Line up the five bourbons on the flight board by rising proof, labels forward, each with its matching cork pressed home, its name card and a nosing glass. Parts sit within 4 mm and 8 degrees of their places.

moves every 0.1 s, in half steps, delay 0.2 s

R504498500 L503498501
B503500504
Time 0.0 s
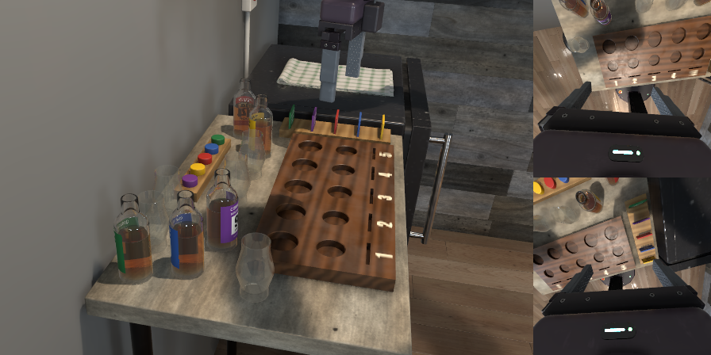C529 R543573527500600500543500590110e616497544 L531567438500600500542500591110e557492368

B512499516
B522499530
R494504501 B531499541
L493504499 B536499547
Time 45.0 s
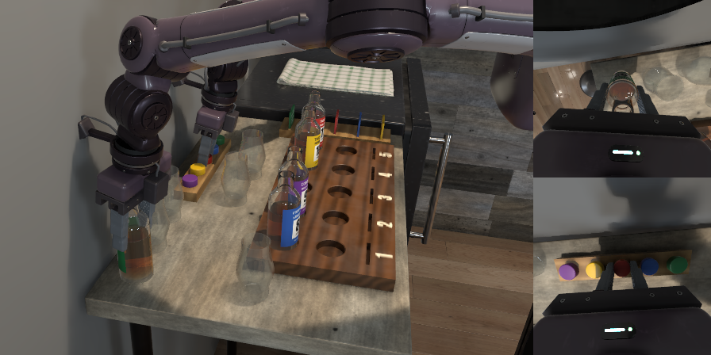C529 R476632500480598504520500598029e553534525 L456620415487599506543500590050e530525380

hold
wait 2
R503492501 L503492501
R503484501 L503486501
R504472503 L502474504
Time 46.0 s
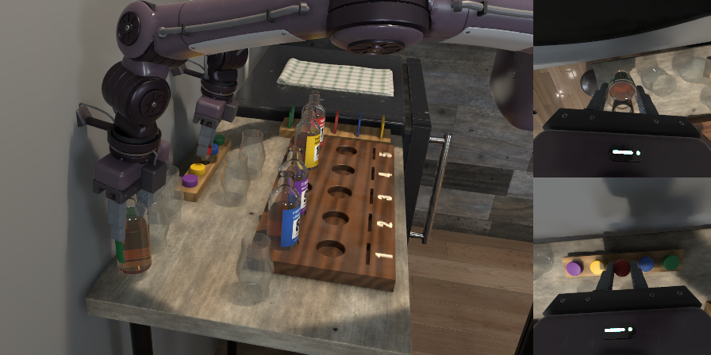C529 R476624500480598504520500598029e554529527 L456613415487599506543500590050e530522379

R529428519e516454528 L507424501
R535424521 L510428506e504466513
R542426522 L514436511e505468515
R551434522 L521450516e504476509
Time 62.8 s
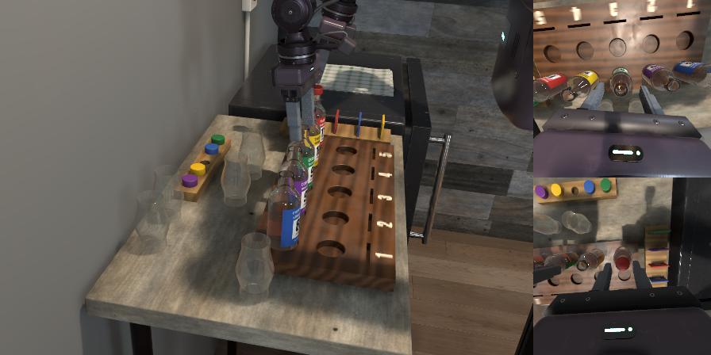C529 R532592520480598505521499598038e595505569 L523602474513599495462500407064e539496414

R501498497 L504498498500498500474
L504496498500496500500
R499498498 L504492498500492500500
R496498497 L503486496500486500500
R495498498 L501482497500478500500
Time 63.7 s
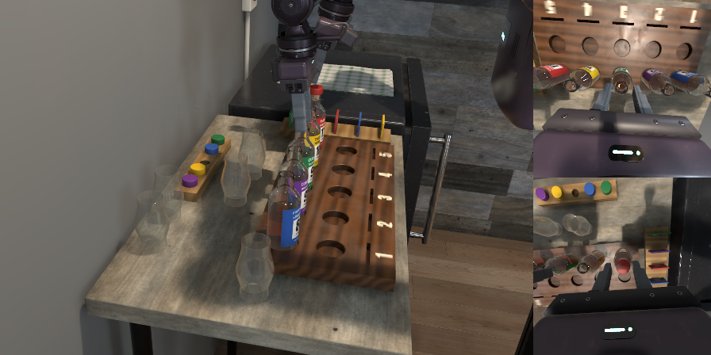C529 R530592520480598505521499598038e593505568 L523598475515599497482500402038e539496411

R483498497 L498476496501464497500e497500486
R481498498499500498500 L493482495501464497500
R479498499 L487486495500464500500
R475500499 L482490495500462500500
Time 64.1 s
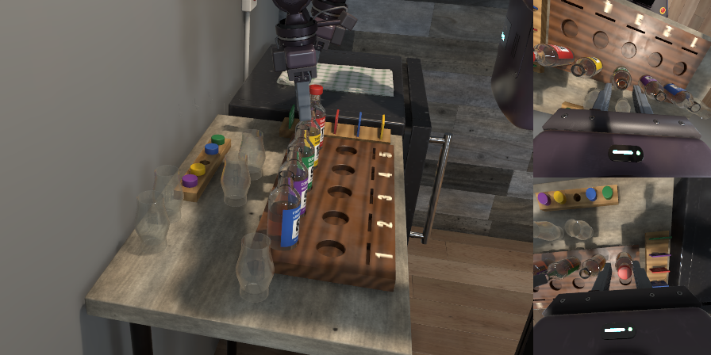C529 R526592521480598505521499598038e591505567 L523592475516599502510500400038e538496406

R473500500 L479494494502462499500
R471498501 L479496493502464499500
R470498499e479494484 L477498494499464498500
R470498499 L476498496499464498500
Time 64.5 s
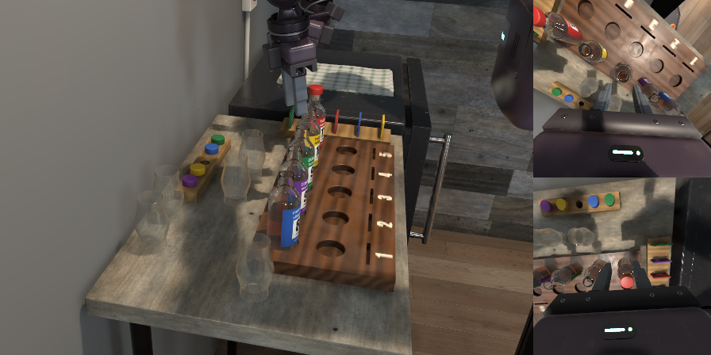C529 R520593521481598505521499598038e587505564 L518591474515599507538500407038e536498402

R467500501 L476498496502464499500
R467502501500500500500 L474498493502464499500
R469502500 L474500493500464500500
R470502501 L473500495501464502500
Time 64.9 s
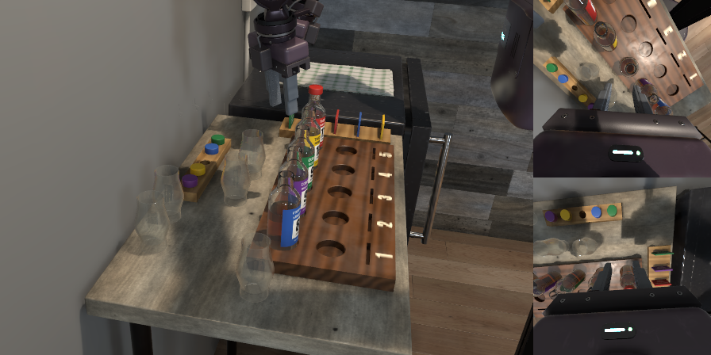C529 R513593521481598505521499598038e582505561 L512591474514598511562500422038e534502399

R470504501500500500500 L476502496502464499500
R470506501 L476502496502464499500
R470508499500500500500 L476502496500464500500e497510499
R472510498e473504477 L478504495500464500500e496510500
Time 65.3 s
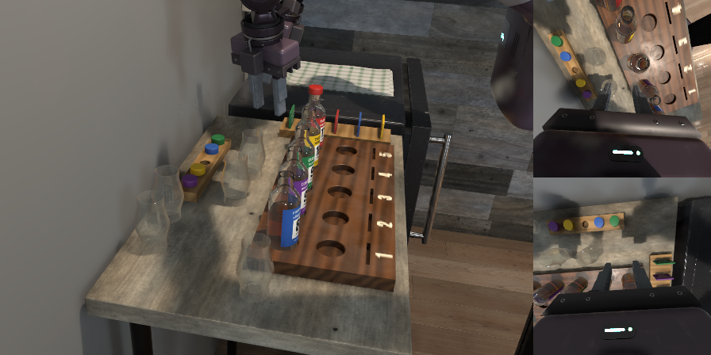C529 R504594522482598504521500598038e578506557 L505591473510598516584500445038e533505397

R473510500e475504476 L479504497502464499500e495514498
R471512501e473508477 L479506497503464501500
R474516502500500500500 L477508498501464502500
R473516500 L478506500502464499500
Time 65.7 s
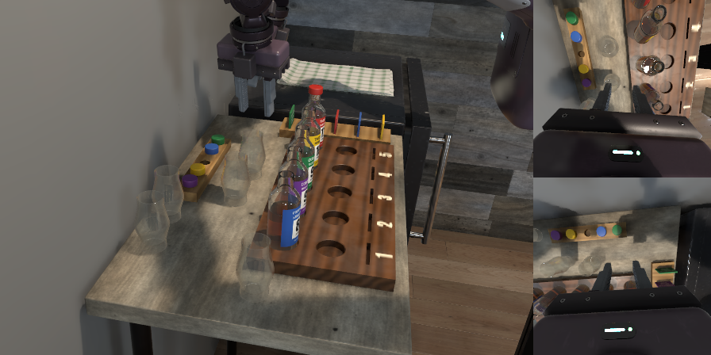C529 R498597522482598504521499598038e573507553 L500593472506598519596500470038e532507395

R474518502 L479506502502464499500
R474518502500500500500 L478508500501464502500
R475518499 L478510500501464502500
R476518501 L478510500502464499500
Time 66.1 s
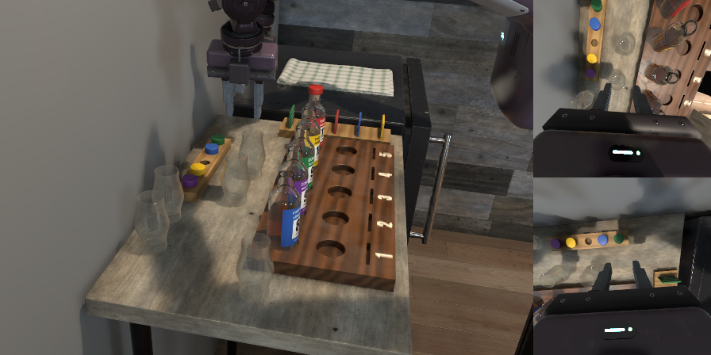C529 R492601523482598504521500598038e569510549 L495594473501598520600500495038e531510395

R476520501500500500500 L480510501502464499500
R480522501 L480512501501464502500
R485522501 L480514501501464502500
R487524500 L479514503501464502500
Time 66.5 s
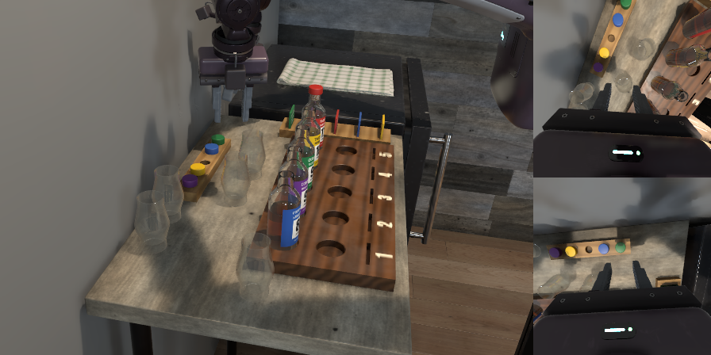C529 R485607523483598504521500598038e565514545 L489597473494598520596500526038e530514395

R488524499 L480516505501462502500
R491524500 L479514503503462501500
R495526498 L481514502503464501500
R497526499500500500500e488532488 L481514502501464502500e500512527
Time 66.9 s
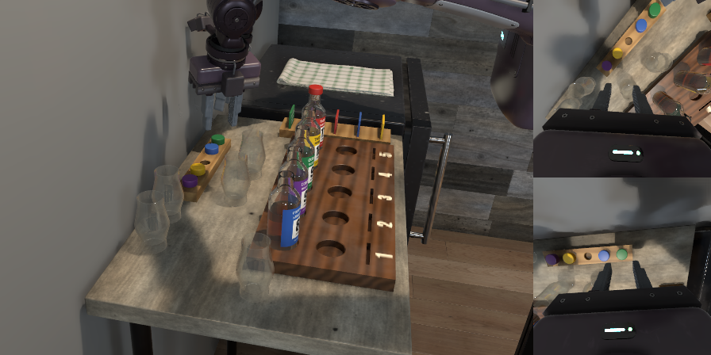C529 R482611523483598504521500598038e562518542 L484601474489598519587500550038e529518398

R499526498 L479516503500464500500
R500524500 L479516503501464502500
R500524500 L480518501501464502500
R502522499 L483520502501464502500
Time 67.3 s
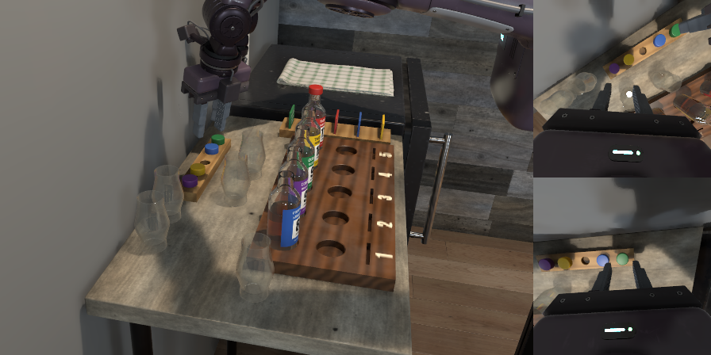C529 R481618523483598504521500598038e560523542 L479604475484597516569500572038e529521402

R504520498 L483522502501464502500
R502516499 L484526503501466502500
R502514499 L484532503501470502500
R504514498 L488538503501474502500
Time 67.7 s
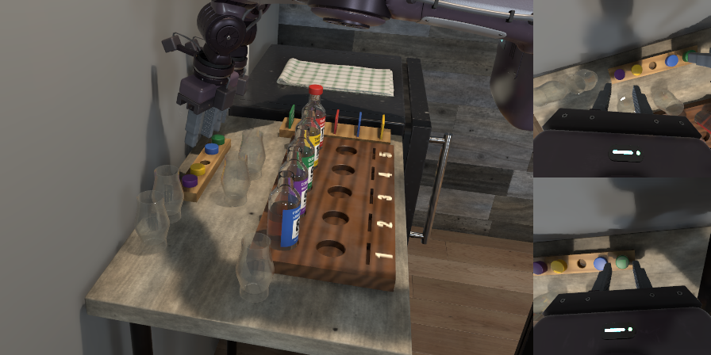C529 R481623523483598504521500598038e560526541 L474609476479597511547500588038e529526408

R504514498 L492546502500480500500
R504510498 L496550500500488500500
R504506498 L499546498
R504502498 L501536497
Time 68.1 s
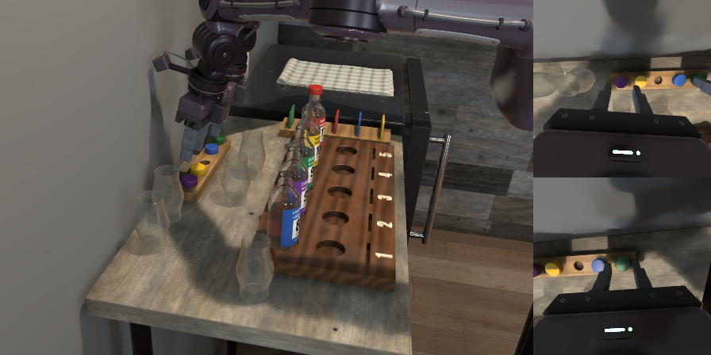C529 R481627523483598504521500598038e559528541 L471620477477597507529500596038e530533414

R504500498 L503524496
R504500498 L503514496
hold
hold
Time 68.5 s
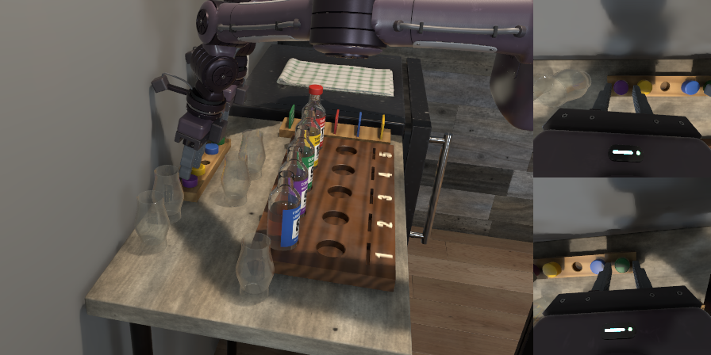C529 R481627523483598504521500598038e559528541 L471627477477597507529500596038e530537416

hold
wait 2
L505496496
hold
hold
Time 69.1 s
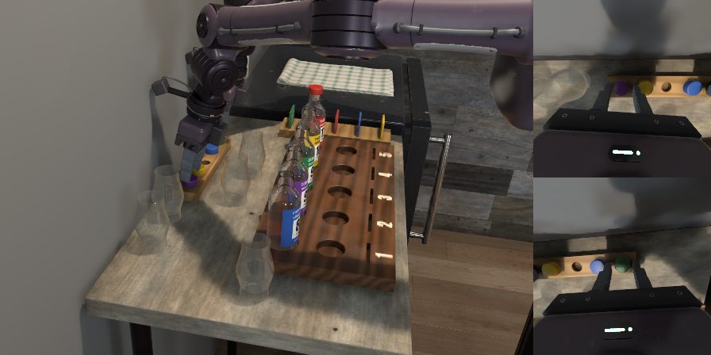C529 R481628523483598504521500598038e559528540 L471627477477597507529500596038e530537415

hold
R502500499 L503502496
R502502499 L505504496e503500510
R502508499 L505508496501500502500
R502510499 L504510494
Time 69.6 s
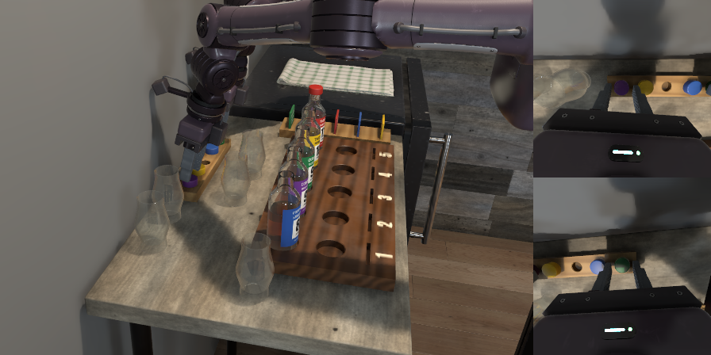C529 R481628523483598504521500598038e559529540 L471627477477597507529500596038e530537415

R502512499 L504514494
R502510499 L503512496
R504508498 L504508498
R504504498 L505504497
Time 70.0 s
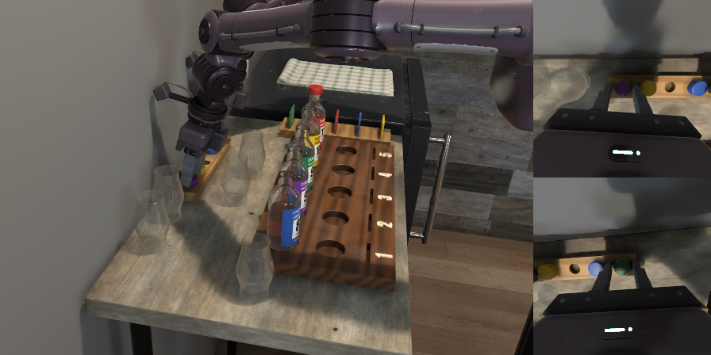C529 R481631524483598504521500598038e559530540 L471630476476597507529500596038e530538415

R504502498 L505502497
hold
hold
hold
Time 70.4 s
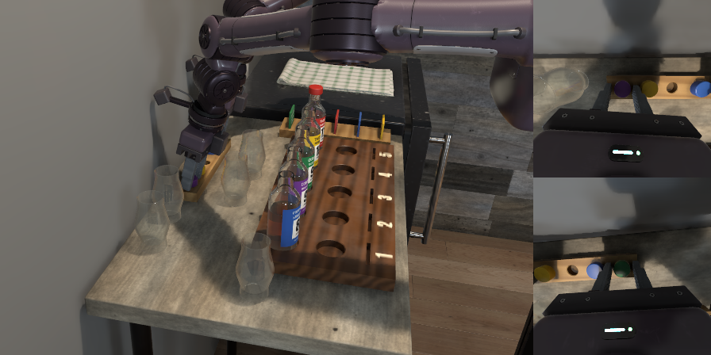C529 R481632524483598504521500598038e559531540 L471631476476597507529500596038e530538415

hold
hold
hold
R504496498
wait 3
R504498500499500498462 L503498496500500500462
hold
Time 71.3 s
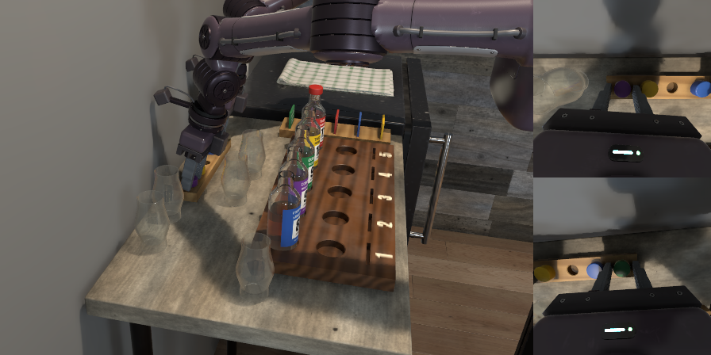C529 R481632524483598504521500598038e559531540 L471631476476597507529500596038e530538415

hold
hold
hold
hold
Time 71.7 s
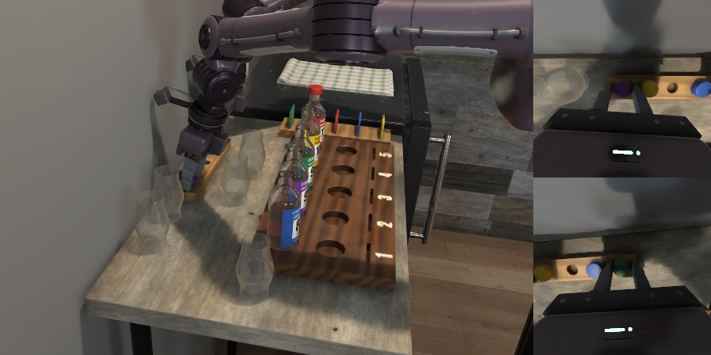C529 R481632524484599503521500598029e559531539 L471631476476597507529500596029e530538415

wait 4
L504492498
L502484499
L501472497
L503462496
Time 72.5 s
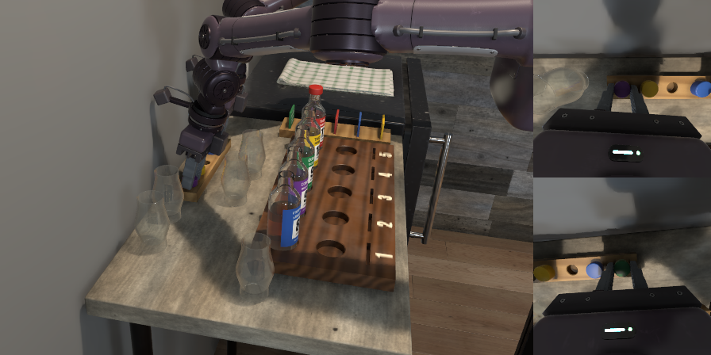C529 R481632524484599503521500598029e559531539 L471630477476597507529500596029e530538415

L505454496
L508448494
L511436495500504500500
L515428490500506500500e498458481
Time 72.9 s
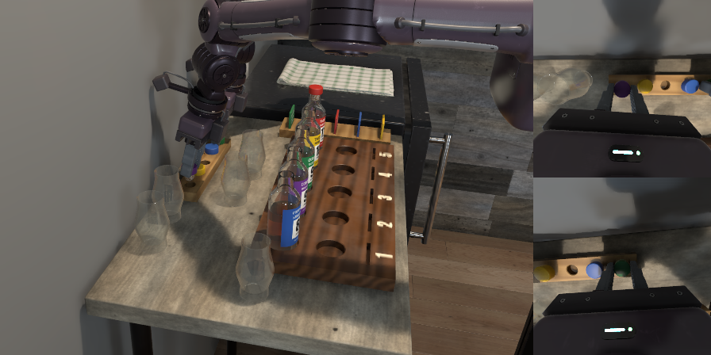C529 R481632524484599503521500598029e559531539 L471622476476597507529500596029e529533412

L523424489500506500500
L529424486499506498500
L537432480499508498500e502460468
L549442476500508500500e504452458
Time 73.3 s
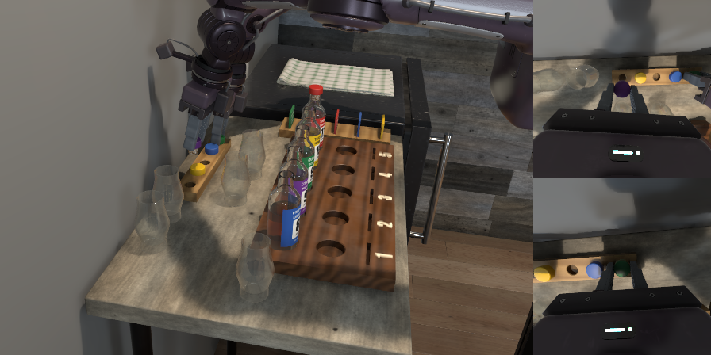C529 R481632524484599503521500598029e559531539 L475606475476597508533500594029e529523406

L562456468500508500500e505460451
L569466464499508498500e508464447
L573474462499506498500e511466450
L573480462500506500500e510474453
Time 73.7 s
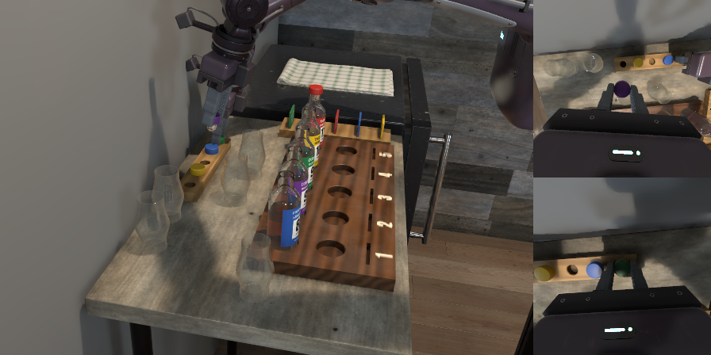C529 R481632524484599503521500598029e559531539 L486594469476597509539501592029e530513393

L573484462499506498500e510480453
L571484463499506498500e516472459
L569486464499506498500e517474463
L567486468500506500500e515486462
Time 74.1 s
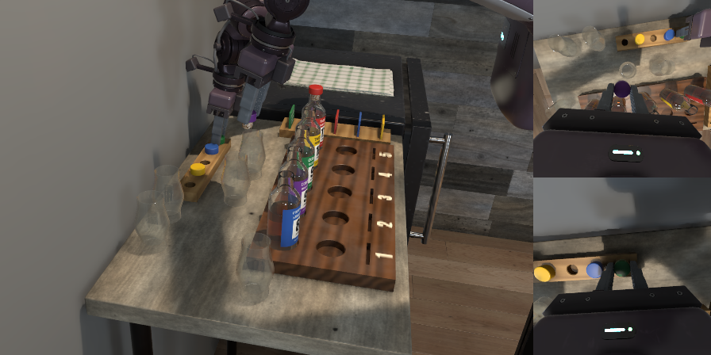C529 R481632524484599503521500598029e559531539 L502590461477597510543501590029e534506382

L556492473500506500500e509496469
L547500477e506502477
R502500499 L532512484499502498500e502508486
L520522490e497512495
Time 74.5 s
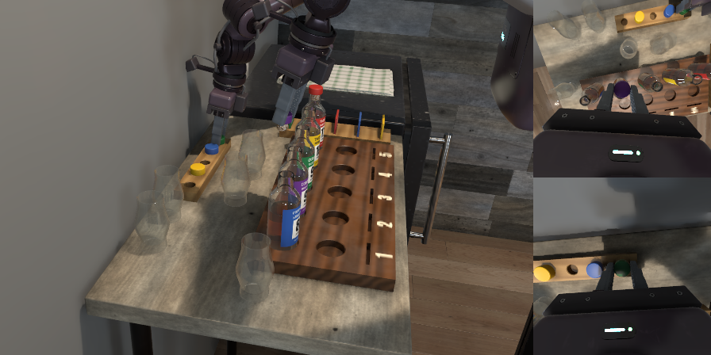C529 R481631524484599503521500598029e559531539 L515588455477597511547501588029e537504375

L511522495e495512498
L504516498e494508501
hold
hold
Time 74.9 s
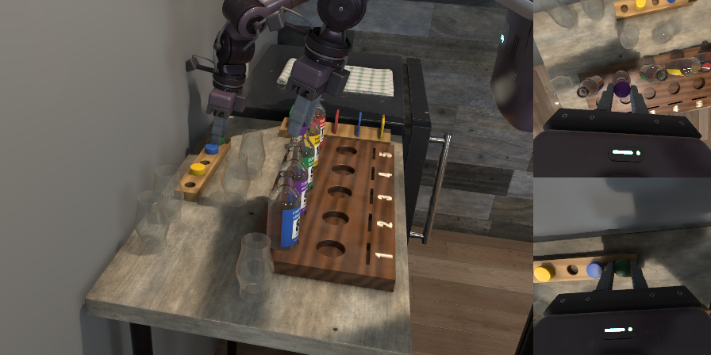C529 R481632524484599503521500598029e559531539 L518593453478597511548501588029e536506374

hold
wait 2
L501500502
hold
hold
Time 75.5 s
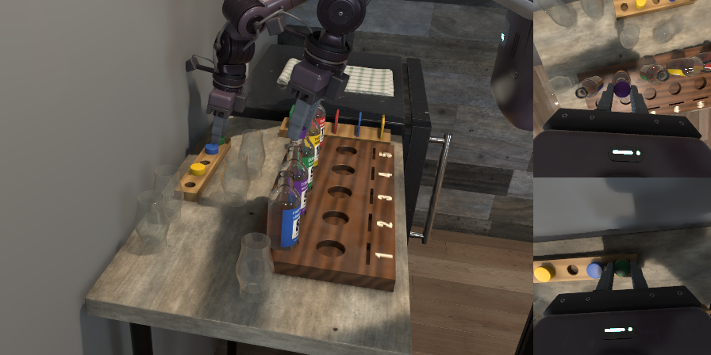C529 R481632523484599503521500598029e559531539 L518593453478597511548501588029e536506374

L502498499
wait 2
L502500499
L502502499
L501504497
L501506497
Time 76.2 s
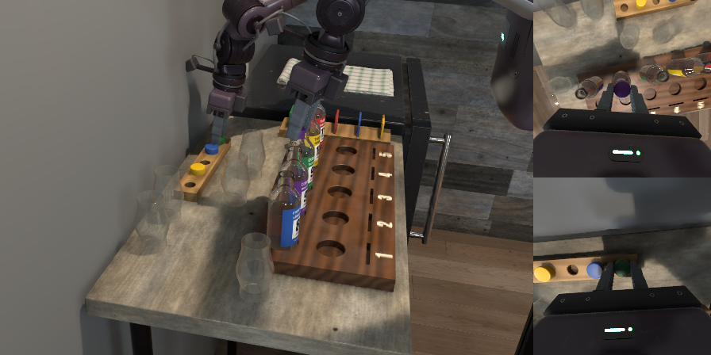C529 R481632523484599503521500598029e559531539 L518593453478597511548501588029e536506374

L504508498
L504510498
L502510499
L502508499
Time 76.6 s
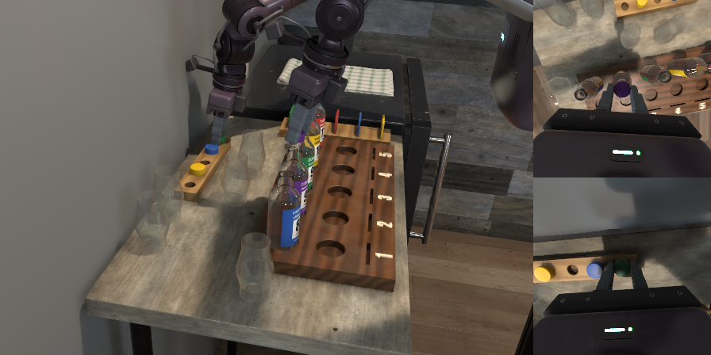C529 R481632523484599503521500598029e559531539 L518595453478597511548501588029e535507374

L502508499
L502506499
L502506499
L503506501
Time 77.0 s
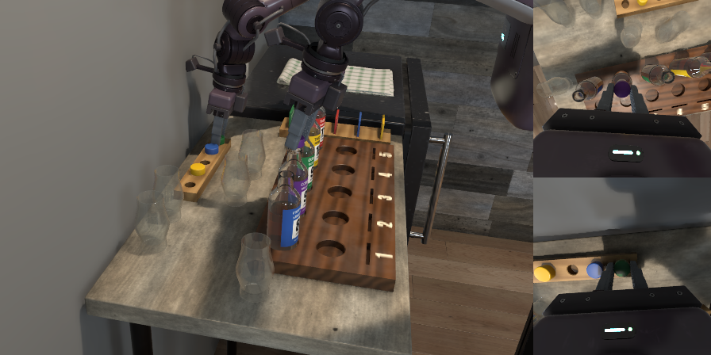C529 R481632523484599503521500598029e559531539 L518597452478597511548501588029e535508374

L502508499
L502508499
L502506499
L502510499
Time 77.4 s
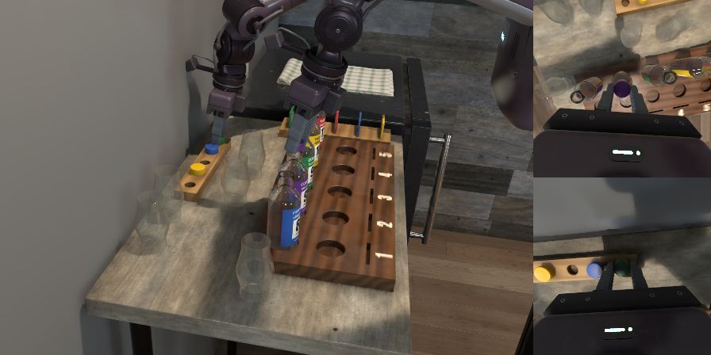C529 R481632524484599503521500598029e559531539 L518599453478597511548500588029e535509374

L501510497
L501510497500500500500
L501512497
hold
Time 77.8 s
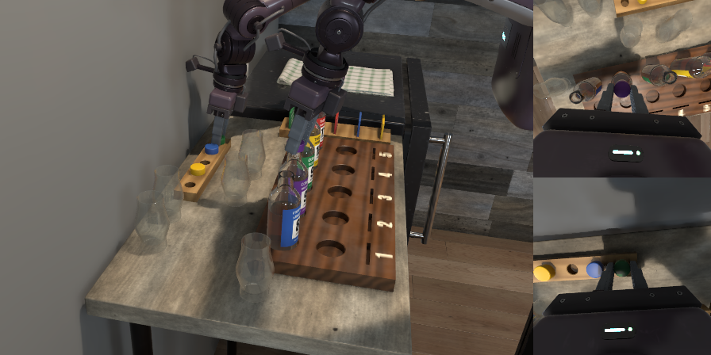C529 R481632523484599503521500598029e558531539 L518599453478597512548500588029e535510374

hold
L501508497
L501504497
L501500497
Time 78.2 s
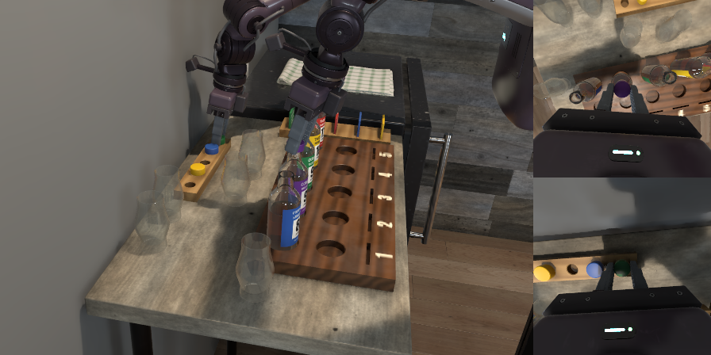C529 R481632523484599503521500598029e558531539 L518599453478597512548500588029e535510374

L501496497
L501494497
L502492499
hold
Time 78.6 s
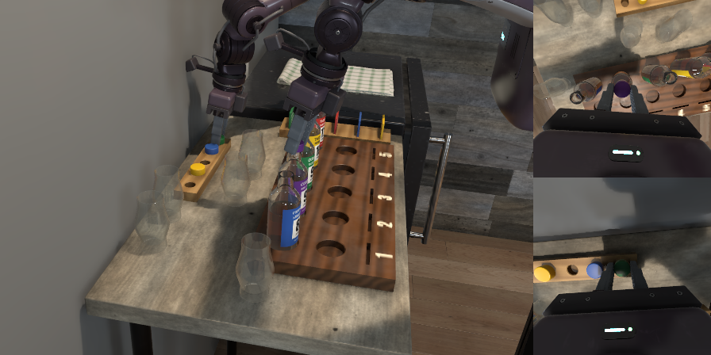C529 R481632524484599503521500598029e558531539 L518599452479597512548500588029e535510374

L504494498
hold
hold
hold
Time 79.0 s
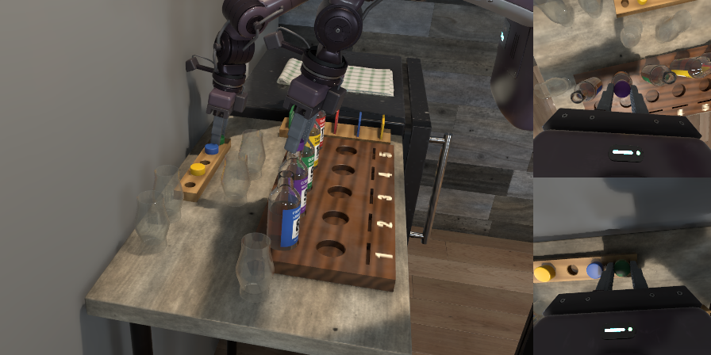C529 R481632524484599503521500598029e559531539 L518598452478597512548500588029e535509374

L502500499
L502502499
L502502499
hold
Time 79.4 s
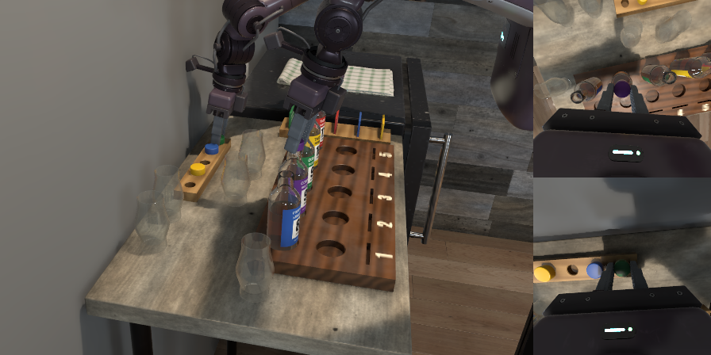C529 R481632524484599503521500598029e559531539 L518599452478597512548500588029e535510374

L502500499
hold
hold
hold
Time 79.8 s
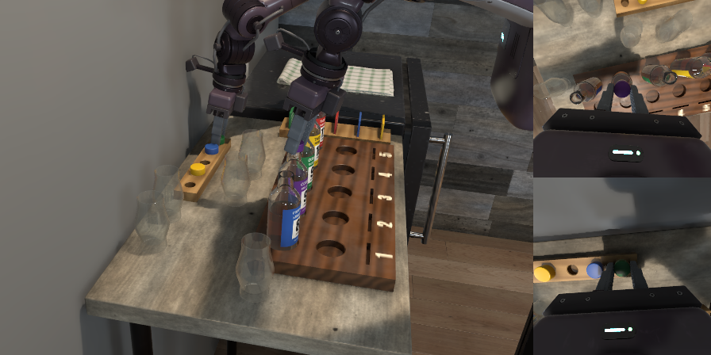C529 R481632524484599503521500598029e559531539 L518599453478597512548500588029e535510374

hold
L501500497
hold
hold
hold
